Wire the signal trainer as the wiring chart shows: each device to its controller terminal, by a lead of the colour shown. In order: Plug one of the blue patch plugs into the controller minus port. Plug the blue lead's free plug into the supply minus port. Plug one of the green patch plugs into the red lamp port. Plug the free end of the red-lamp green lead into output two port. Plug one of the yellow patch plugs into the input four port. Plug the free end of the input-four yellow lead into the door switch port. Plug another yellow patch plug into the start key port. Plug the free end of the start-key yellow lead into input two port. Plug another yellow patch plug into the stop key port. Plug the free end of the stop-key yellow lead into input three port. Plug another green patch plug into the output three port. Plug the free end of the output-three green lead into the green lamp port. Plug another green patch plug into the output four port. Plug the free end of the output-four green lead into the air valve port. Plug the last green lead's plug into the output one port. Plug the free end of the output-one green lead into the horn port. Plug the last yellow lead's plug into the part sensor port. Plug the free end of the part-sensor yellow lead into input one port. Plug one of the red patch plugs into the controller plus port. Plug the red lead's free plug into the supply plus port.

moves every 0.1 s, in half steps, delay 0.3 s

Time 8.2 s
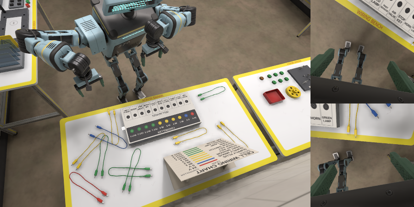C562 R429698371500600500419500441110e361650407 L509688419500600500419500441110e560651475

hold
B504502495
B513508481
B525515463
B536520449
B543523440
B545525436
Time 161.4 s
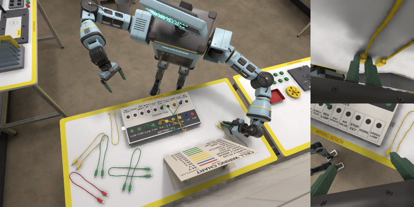C562 R459714391538588472441500419110e416656479 L638762352451572549429500429012e678695396

L494442504494504498500
L487440506485508495500
L482452509477512493500
L478468510473514491500
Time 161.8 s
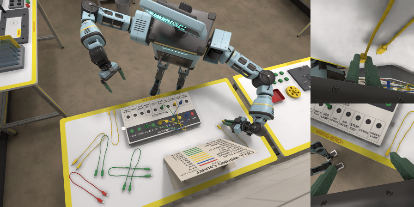C562 R459713391538588472441500419110e416657479 L638754353451572549430500429012e681693399

L475478511471514491500
L475482511471514493500
L475484511471516493500
L476484509471516491500
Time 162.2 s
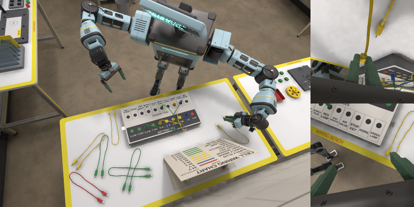C562 R459713391538588472441500419110e416657479 L634743354459582540424493436012e684689404

L476484509471514491500
L476484509471514493500
L480484510473514493500
L482486509477512493500
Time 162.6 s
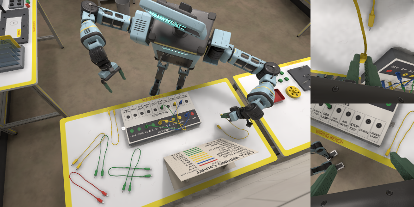C562 R459714391538588472441500419110e416657479 L628739357469592523415484449012e688687409

L484488505481510494500
L486490504483508495500
L488492505487506496500
L491494503490504497500
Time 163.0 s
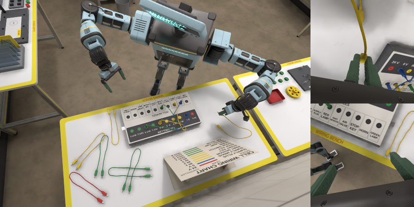C562 R459714391538588472441500419110e416657479 L624736359475596509410481460012e689687412

hold
hold
hold
hold
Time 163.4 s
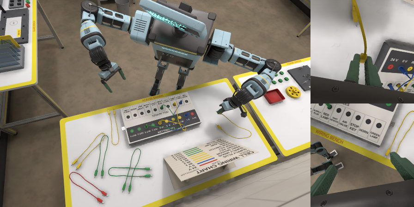C562 R459714391538588472441500419110e416657479 L621734360479598500408480466012e689686413

B498498502
B493493508
B485486517
B478479525
B473473531
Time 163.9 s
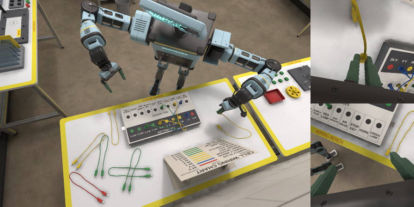C562 R459714391538588473441500419110e415657479 L621734360479598499408480466012e689686413

B469468535
B466466538
B466466538
B468468537
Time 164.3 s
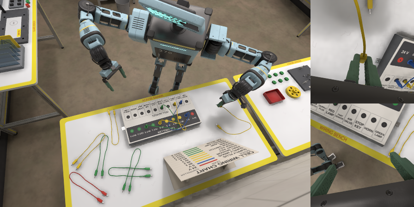C562 R461713395540588475447500415110e411657480 L624734375479598498411480460012e688686433

B472472533
B477477527
B483483520
B490490512
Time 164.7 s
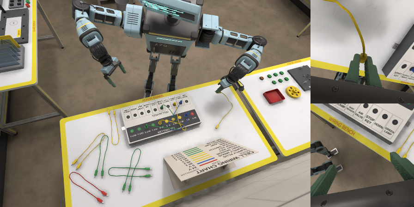C562 R461713403543588480457500410110e402657481 L626734402479598495416480450012e683686467

hold
hold
hold
hold
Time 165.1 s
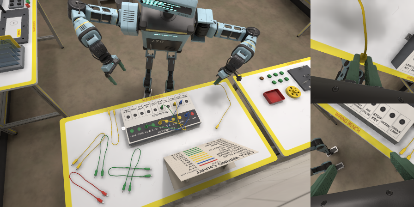C562 R461713407544588483463500407110e397657481 L626734417480598494419480445012e679686485

hold
hold
hold
L493500496496502499500
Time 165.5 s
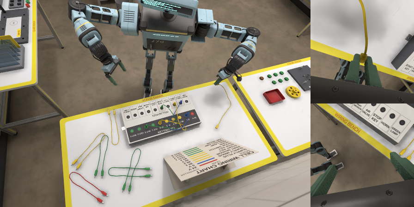C562 R462714406544588483463500407110e397657481 L626734416479598494419480445012e679686484

L485500493492506498500
L478498489489510494500
L475498486487510494500
L469498484483512493500
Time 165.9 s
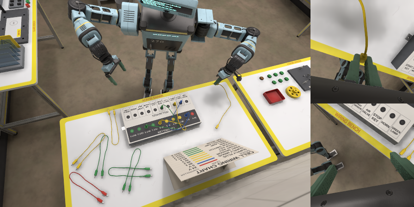C562 R462714406544588483463500407110e397657481 L625734416480598492418479446012e679686484

L464500482480516491500
L457498478478518491500
L451498476476520490500
L451498476475520488500
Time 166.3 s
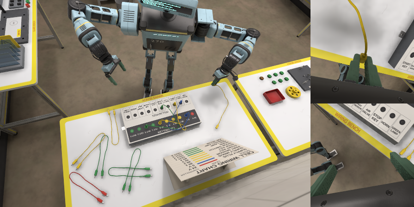C562 R462714406544588483463500407110e397657481 L620734413483597485414478454012e678686481

L452498474475520488500
L452496474474520490500
L449496475474520490500
L449494477475520488500
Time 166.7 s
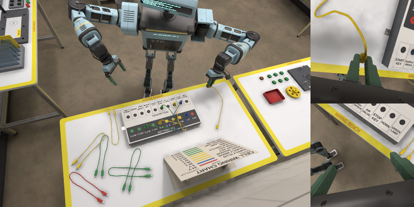C562 R462714406544588483463500407110e397657481 L610734408488595470407479471012e676687474

L447494475475520488500e479502455
Re500500500 L449496475474520490500
L449498475474520490500e478506457
L447500475476520488500
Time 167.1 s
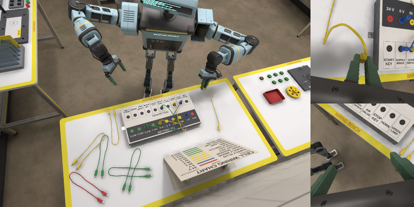C562 R462714406544588483463500407110e397657481 L597733402490587452402485492012e671689462

L446496472474520490500
L450508473478518491500
L454516473480516491500
L464528476487510494500
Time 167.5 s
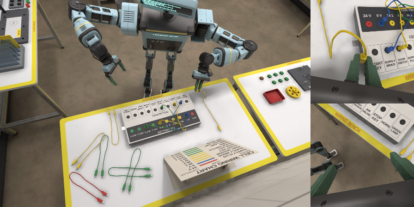C562 R462713406544588483463500407110e397658481 L586732396489577438401493509012e665691452

L477540480494506498500
L487540483
L492532487
L494520492
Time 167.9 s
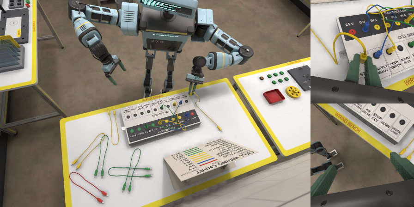C562 R462714406544588483463500407110e397658481 L577737391486570430402500520012e660696445

L495512496
hold
hold
hold
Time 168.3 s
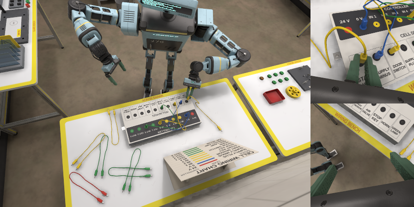C562 R462714406544588483463500407110e397658481 L575743389485569430402500520012e658699444

L503502499
L503504497
L503506499
L502506501
L500506500
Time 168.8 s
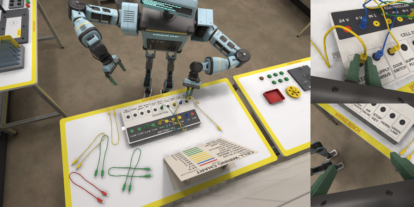C562 R462714406544588483463500407110e397658481 L575744388485570430402500520012e658699444

L500506500
L499506502
L499506502
L500506500
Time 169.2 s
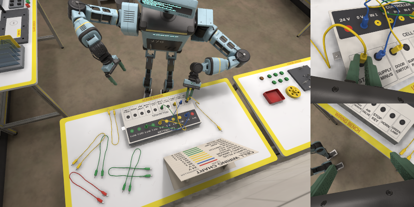C562 R462714406544588483463500407110e397658481 L575745388485569430402500520012e658700445

hold
hold
L500508500
L500512500
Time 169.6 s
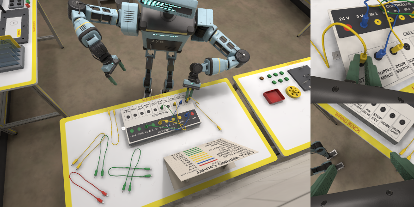C562 R462714406544588483463500407110e397658481 L575746388485569429402500520012e658700445

L502514501
L502514501
L500518500
L500522500
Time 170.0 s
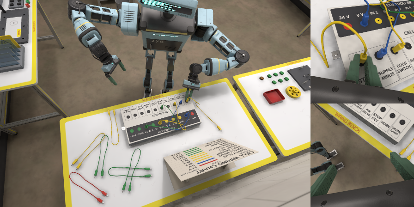C562 R462714406544588483463500407110e397658481 L575747388485569429402500520012e658701445

L502524501
L502522501
hold
hold
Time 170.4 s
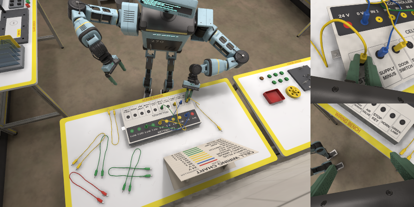C562 R462713406544588483463500407110e397658481 L575748388485568428402500520012e658702445

L502512501
L502502501507500498516
hold
L500500500
L500498500
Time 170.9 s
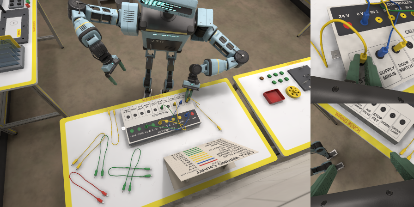C562 R462714406544588483463500407110e397658481 L575748388485568428402500521012e658702445

hold
hold
hold
L501488509
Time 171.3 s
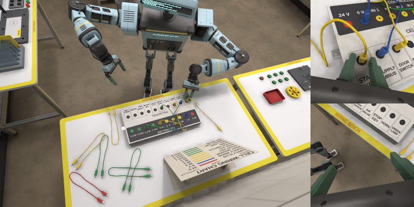C562 R462713406544588483463500407110e397658481 L575749388485570430402500521028e658702445

L503476518
L504464527500498500500e508478507
L507456530500496500500
L510458522504488501500
L512464514510478503500
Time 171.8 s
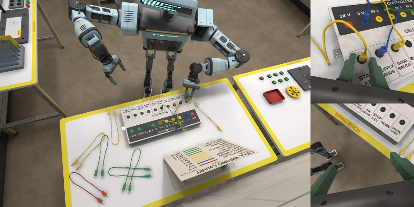C562 R462713406544588483463500407110e397658481 L576746390485570430402500521028e659701445

L510468507511474504500
L510472501513472504500
L511476499513472504500
L511478499511472504500
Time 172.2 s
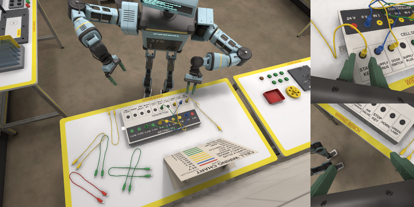C562 R462714406544588483463500407110e397657481 L578737395491572431401498511028e659696445

L511480499511472504500
L508480501513472504500
L508480501513472504500
L509480499511472504500e481480481
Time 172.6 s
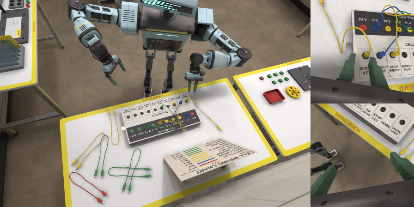C562 R462714406544588483463500407110e397657481 L580731395503578437401495490028e655693440

L509482499511472504500
L508480501511472504500e484474484
L507480498511472504500e485464487
L509482499513472504500e488462492
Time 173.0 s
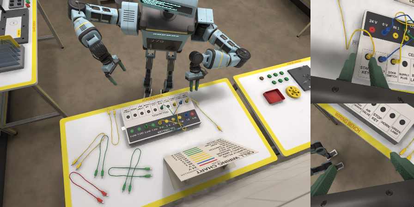C562 R462714406544588483463500407110e397657481 L582727395513584448406494466028e650689436

L509482497511472506500e491462495
Re500500500 L511488497510472507500e494466498
L509488497510472507500e496470501
L511484493506472508500
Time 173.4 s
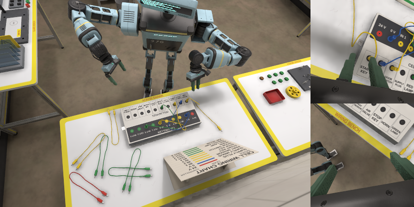C562 R462713406544588483463500407110e397658481 L584723395520589458414495449028e648683434

L513496494508472509500e501484503
L513494492507472511500e503478505
Re499506502 L511490491503472511500
L513492492503472511500e504496506
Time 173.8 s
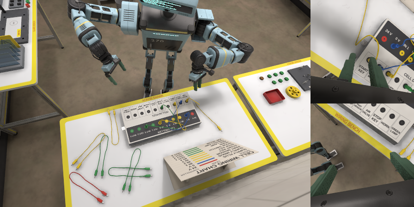C562 R462713406544588483463500407110e397656481 L586720394523592469428495431028e647677434

L514496490503472511500
L513494485502472513500
L513500487502472513500
L513500487500472513500
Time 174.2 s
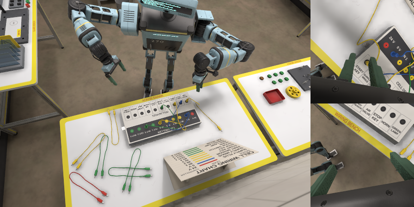C562 R462714406544588483463500407110e397658481 L589719392521595477445493417028e648674435

L514502488500472513500
L515502486500472513500
L516502484500472513500
L514502483498472512500
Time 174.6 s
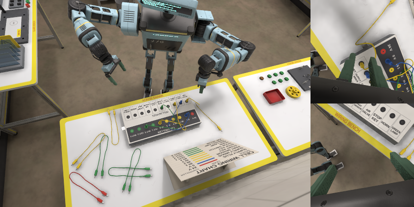C562 R462714406544588483463500407110e397658481 L592718389515597483467488406028e651676437

L516504482498472514500
L516504484498474514500
L516504484498474514500
L514502483498472514500
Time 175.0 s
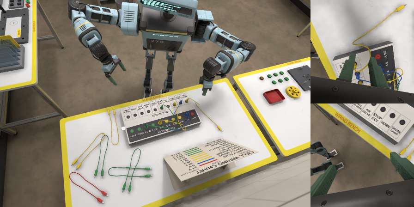C562 R462714406544588483463500407110e397658481 L595718386510598485487486402028e652677438

L514502483498472514500e510500509
L514502483498474512500
L507502490499484508500
L503502497
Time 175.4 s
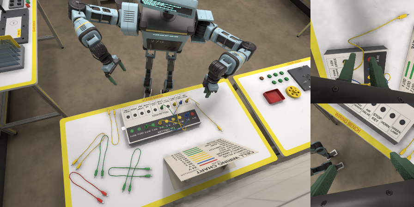C562 R462714406544588483463500407110e397658481 L599719382501599485512485402028e655679441

hold
hold
L506500494499488504500
L513502487499476510500
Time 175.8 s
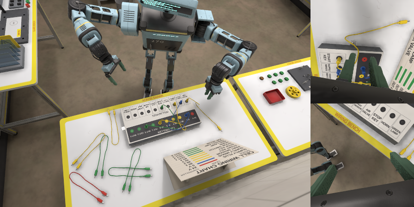C562 R462714406544588483463500407110e397657481 L600720380498599485522485404028e656679441

L514504483498474514500
L514504481498474514500
L514504481498472514500
L514504481496472511500
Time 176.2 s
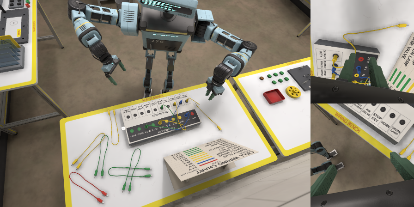C562 R462714406544588483463500407110e397657481 L602720378494598483536486408028e657680442

L514504481496472511500
L514504481496472513500
L514506481494472513500
L516508482493472510500
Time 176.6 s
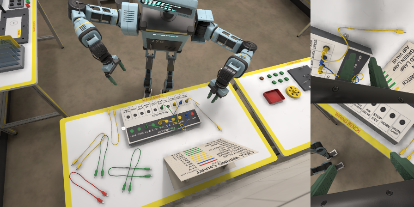C562 R462714406544588483463500407110e397657481 L605721374489597479556489418028e659682444

L514508481493472510500
L514508481493472510500
L514508481493472510500
L514508483491472508500
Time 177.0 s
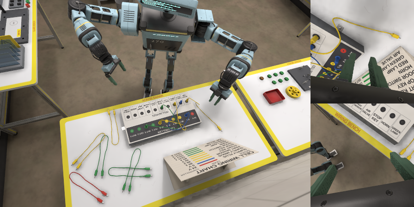C562 R462714406544588483463500407110e397657481 L608722370486595473571491430028e661683446

L514510483489472507500e509500511
L514512483487472506500
L514512483488472505500
L514512483488472505500
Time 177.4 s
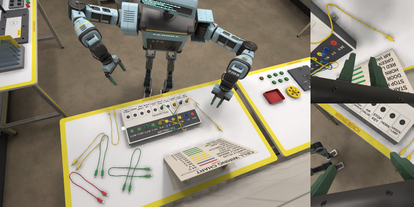C562 R462714406544588483463500407110e397657481 L611724366486592464585492447028e662685448

L514514483486474504500
L513514485487474502500
L513516485487472502500
L513516485485472500500
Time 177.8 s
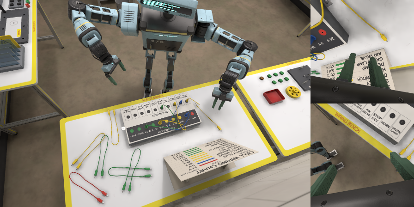C562 R462713406544588483463500407110e397658481 L614727362491588453594492467028e664686450

L513516485485474500500
L511516487485474500500
L513516485485472500500
L513516485485472500500
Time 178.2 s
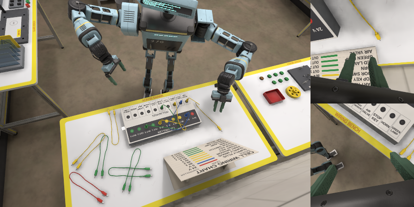C562 R462714406544588483463500407110e397658481 L617731359502582442599491491028e664689450

L513516487485474501500
L513516487485474501500
L514518488485472500500
L514518488485472500500e486508485
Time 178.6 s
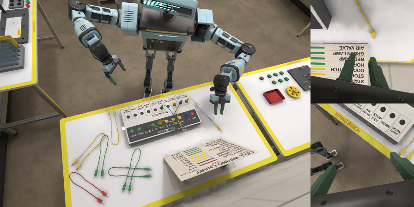C562 R462714406544588483463500407110e397658481 L620734356513576436599491510028e663691449

L512518489485474500500
L513516487485474500500
L514524490485472500500
L514524490485472500500
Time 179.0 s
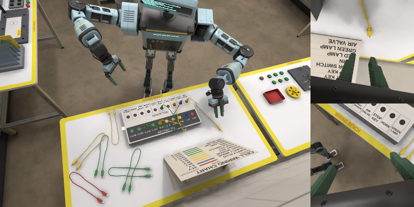C562 R462713406544588483463500407110e397657481 L623737353527568432595494531028e661694447

L511532491487478500500
L509536492490484499500
L505540497496490499500
L503540499
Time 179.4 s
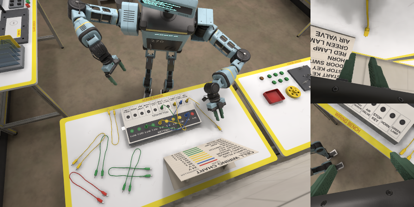C562 R462714406544588483463500407110e397657481 L625742351540561432587498550028e657698443

L502532501
L501522503
L500508500
hold
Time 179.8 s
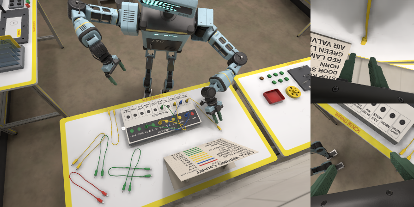C562 R462714406544588483463500407110e397657481 L626751350545559433583499555028e654702441

hold
hold
L504508495
L508516488
L510524482497502501500
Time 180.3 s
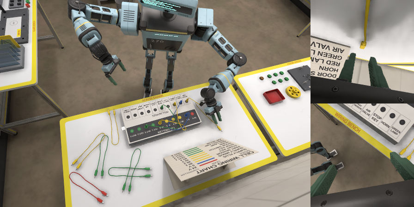C562 R462714406544588483463500407110e397657481 L626753350545559433584499555028e654703441

L511526478e494504494
L512526481
L510520482
L511518485
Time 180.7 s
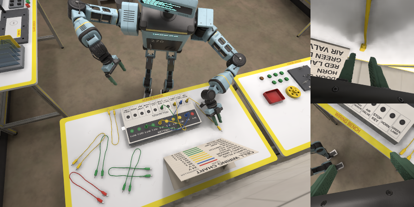C562 R462714406544588483463500407110e397657481 L628756348544559432584500554028e653705441

L508512488
L505508491
L502506494
hold
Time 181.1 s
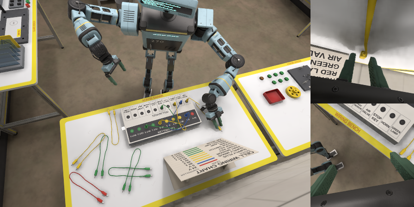C562 R462714406544588483463500407110e397657481 L630761344544558432584500554028e651706439

hold
L500500500500500500472
hold
hold
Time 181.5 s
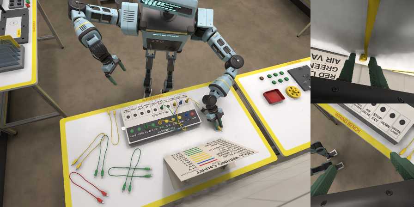C562 R462714406544588483463500407110e397657481 L631762342544558432584500554028e651707439

hold
hold
hold
L499486502
